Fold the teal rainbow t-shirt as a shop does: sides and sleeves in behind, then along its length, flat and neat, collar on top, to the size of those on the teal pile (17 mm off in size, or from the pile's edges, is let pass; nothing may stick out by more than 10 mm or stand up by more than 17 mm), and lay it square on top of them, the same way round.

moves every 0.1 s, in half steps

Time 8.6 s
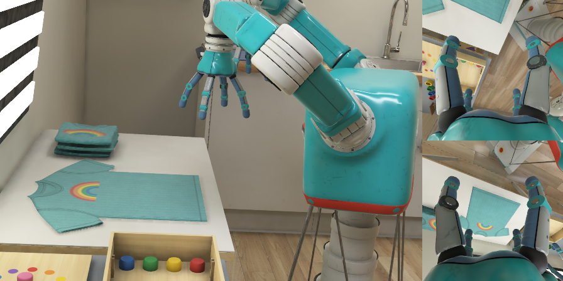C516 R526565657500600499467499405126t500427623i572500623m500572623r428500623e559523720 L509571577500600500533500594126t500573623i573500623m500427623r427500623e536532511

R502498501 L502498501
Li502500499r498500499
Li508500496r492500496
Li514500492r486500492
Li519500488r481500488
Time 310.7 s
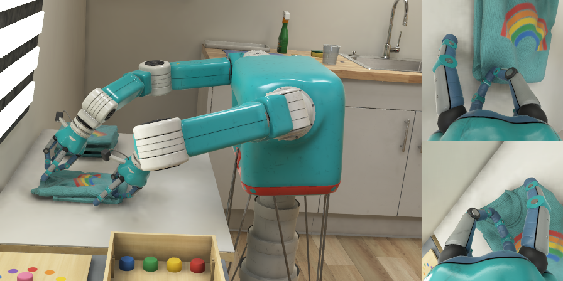C516 R407633630443582496582557506000t500495622i569500624m500503622r431500624e467580697 L452642620451582530430443543000t500505623i575500622m500499622r425500622e484581533

Rt500500499i503500499m500499499r498500500
Ri509500496r491500497
R508496502499500497500i512500494r488500495
R514496502499500496500i511500494m500498498r489500495
R518496503500500492500i508500496r492500496
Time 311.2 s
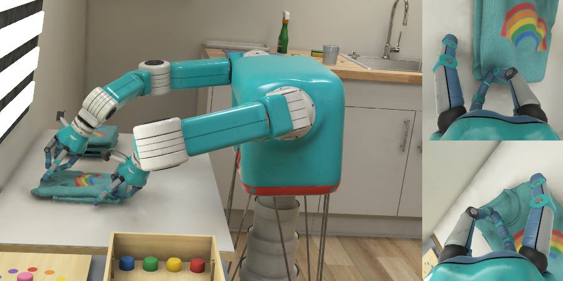C516 R408633630444583496583556506000t500494622i580500620m500504622r420500620e466580698 L452642620451582530430443543000t500505623i575500622m500499622r425500622e484581533

R520496502501500490500i506500497r495500497
R522494503501500490500r497500498
R524494503501500490500i502500499r498500498
R524496505501500490500
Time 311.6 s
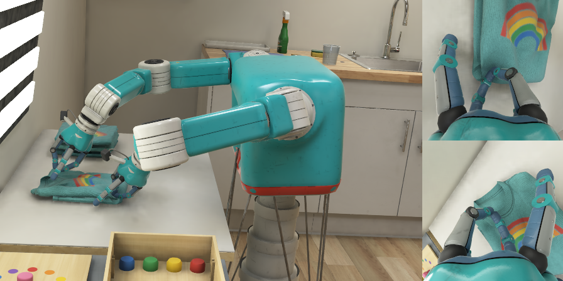C516 R413632631451587496587549506000t500494622i585500617m500505622r415500617e466579699 L452642620451582530430443543000t500505623i575500622m500499622r425500622e484581533

R524496505502500488500t500499501i511500492m500501502r489500491
R524496503500500485500t500500501r489500492
R526498504500500485500
R525502506502500486500t500500499m500501500
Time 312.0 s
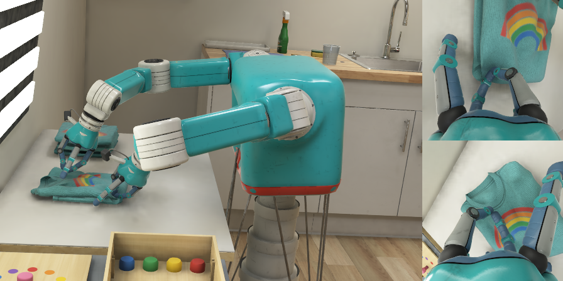C516 R419632632460591497591540507000t500493623i595500610m500506624r405500609e466579701 L452642620451582530430443543000t500505623i575500622m500499622r425500622e484581533

R525506506502500486500t500510493i499500500m500484489r501500501
R524510503500500485500t500520484i497500503m500470473r504500504
R520514504500500485500t500521483i495500504m500469470r505500504
R512516502501500490500t500514489i495500504m500477481r505500504
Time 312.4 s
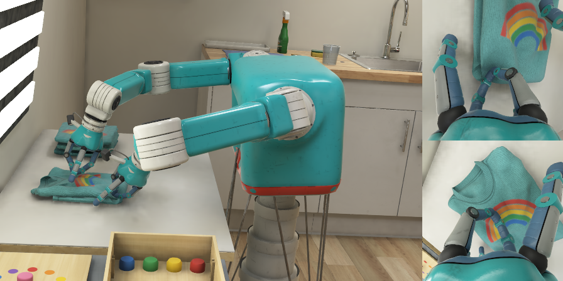C516 R423635633470595498595530507000t500496620i593500611m500503621r407500611e466580701 L452642620451582530430443543000t500505623i575500622m500499622r425500622e484581533

R508518500500500494500t500507495i495500504m500486490r505500504
R506522502501500496500t500500499i495500504m500496497r505500504
R502524501501500498500t500497501i494500504m500501500r506500504
R501524498501500498500t500509494i496500503m500485489r504500503
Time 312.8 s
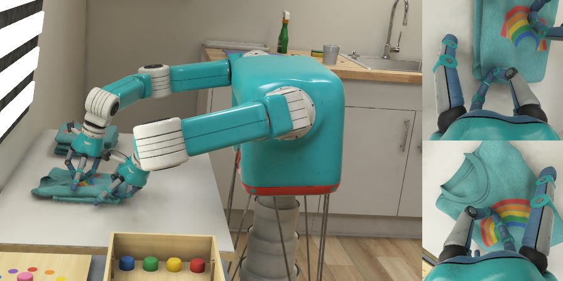C516 R425640633473596498596527507000t500493621i587500616m500504621r413500616e466583700 L452642620451582530430443543000t500505623i575500622m500499622r425500622e484581533

R502522501t500520485i499500501m500472474r502500501
R502512501t500525479i498500501m500467465r502500501
R502502501t500524480i499500500m500468467
Rt500524480i499500500r504500502
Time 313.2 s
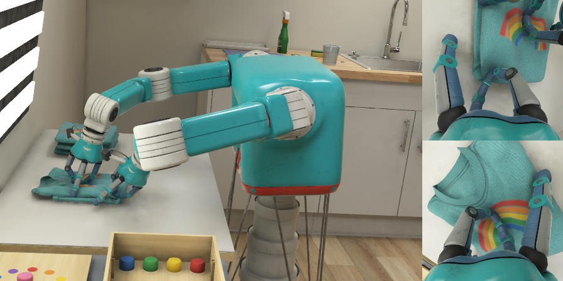C516 R425643633474597498596526507000t500495620i584500618m500502620r416500618e467585700 L452642620451582530430443543000t500505623i575500622m500499622r425500622e484581533

Rt500525480i497500502r504500502
Ri494500503m500468467r505500503
Ri495500503m500467467r505500502
Rr504500502
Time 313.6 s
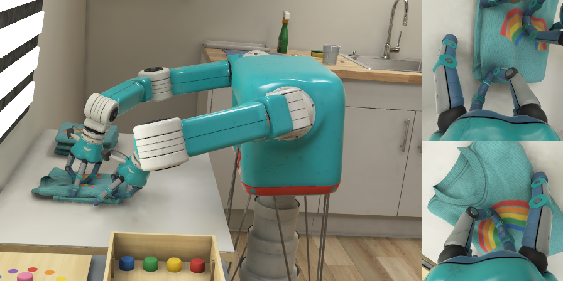C516 R425643633474597498596526507000t500495621i580500620m500502620r421500620e467585700 L452642620451582530430443543000t500505623i575500622m500499622r425500622e484581533

Rt500525480i497500501
Ri498500501m500466466r503500501
hold
Ri498500501
Rt500526479i498500500
Ri499500500
Ri499500500
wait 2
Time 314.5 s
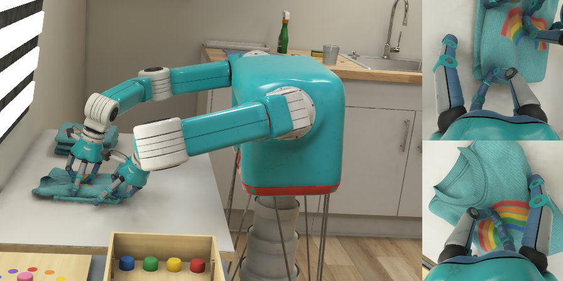C516 R425643633474597498596526507000t500495622i576500621m500502621r424500621e467585700 L452642620451582530430443543000t500505623i575500622m500499622r425500622e484581533

R503500505500504500500 L501500498500506500500
R506500508500510500500m500466465 L501500498500512500500
R509500511500516500500 L501500496500514500500
R510500514500518500500t500526478 L503500497500516500500
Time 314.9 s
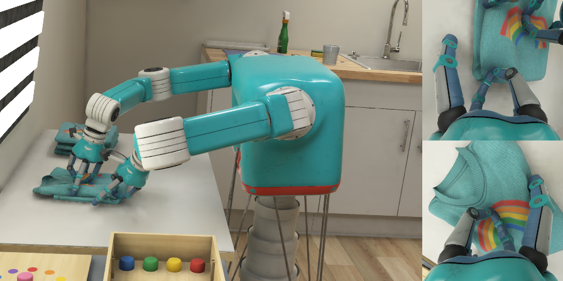C516 R426643634474597500597526500000t500495622i576500622m500501621r424500621e467585701 L452642619453582533433443548000t500505623i575500622m500499622r425500622e485580532

R512500514500518500500e497496510 L503500497500520500500
R514500515500520500500 L501500496500520500500
R516498516500522500500 L502500494500522500500
R518500516500524500500 L502498494500524500500
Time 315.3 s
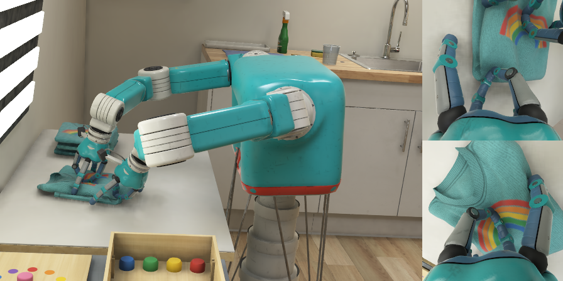C516 R429643637474597503596526486000t500495622i576500622m500501621r424500621e466585703 L452642619459582540442442557000t500505623i575500622m500499622r425500622e487577529

R520500517500526500500 L500498494500524500500
R520500517500526500500 L500500494500526500500e504472495
R521500515500526500500 L500500494500526500500
R523500513500528500500 L502500494498528499500
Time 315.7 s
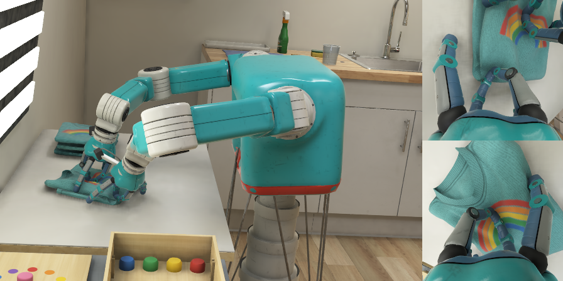C516 R433643641475596508591526468000t500495622i575500622m500501621r424500621e466586705 L452642618467582547454442567000t500505623i575500622m500499622r425500622e488571528

R525500514501528498500 L502500494499528497500
R526500512501528498500 L500500494501526498500
R524500510500526500500 L500500494500526500500
R525500508502526501500 L500500494500526500500
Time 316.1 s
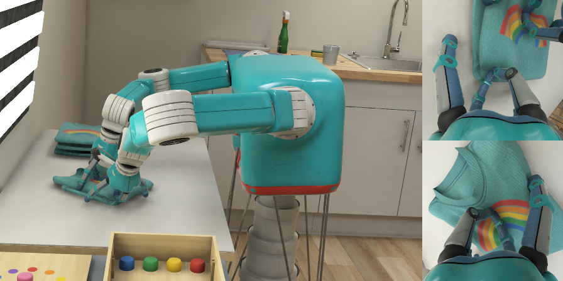C516 R438643643478597513583526451000t500495622i575500622m500501621r424500621e466587706 L452642617477582553468443575000t500505623i575500622m500499622r425500622e487566528

R525500508500526500500 L497500495500526500500
R525500508500524500500 L497500495500524500500
R523500507500522500500 L499500496500522500500
R522500503500522500500 L499500496500522500500
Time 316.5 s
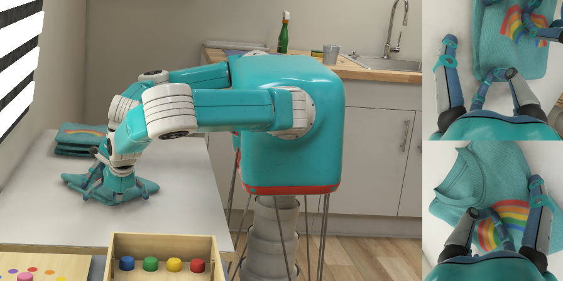C516 R442643645480597516574526438000t500495622i575500622m500501621r424500621e467589707 L452642616486582556480442579000t500505623i575500622m500499622r425500622e487564529

R520500502500520500500 L499500496498520499500
R518500502500518500500 L499500497498516499500
R516500501501516498500 L501500498500516500500
R513500500501512498500e499494496 L501500498500514500500
